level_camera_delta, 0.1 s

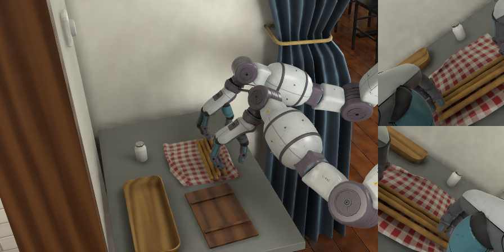R 18 1013 1604, 0 100 0, -98 0 -19, 48, tips 21 24 154, 30 93 155, 6 93 155. L 55 1012 1417, 0 100 0, 98 0 19, 48, tips 21 -24 153, 30 -93 155, 6 -93 154. Base. Camera 1912, -4 52 85, 100 9 0

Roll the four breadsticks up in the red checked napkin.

R477500496500500500518t500490500i500509500m500509500 L479500494500500500518t500510500i500491500m500491500 B500500500
